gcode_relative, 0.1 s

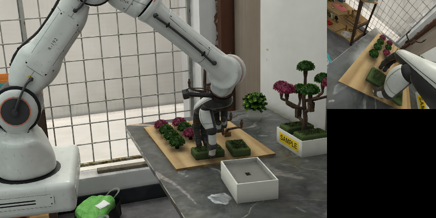R 574 152 37, 0 0 -100, -8 100 0, 72, tips 22 20 176, 33 113 178, 9 113 178, -14 57 94, -31 55 85. Base. Camera 289 -1169 544, 11 96 -27, 99 -13 -6

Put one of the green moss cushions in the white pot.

G91 G1 X0.0 Y0.0 Z0.0 A0.0 B0.0 C0.0 S70.3
M100 (thumb) -0.1 2.0 -0.1
M100 (index) 0.0 -1.6 0.0
M100 (middle) 0.0 -1.6 0.0
